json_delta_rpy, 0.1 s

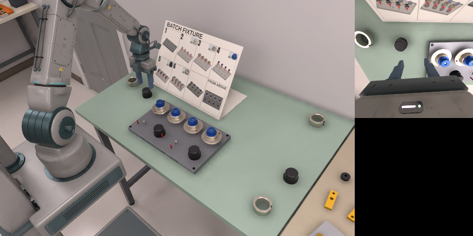R 509 144 105, -10 0 -100, 7 -100 0, 55. Base. Camera -78 -729 850, 47 56 -68, 68 -72 -12

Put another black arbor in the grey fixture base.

{"arm": {"position": {"x": 7.6, "y": 12.3, "z": -8.9}, "rotation": {"roll": 0.0, "pitch": 0.7, "yaw": -5.1}}}
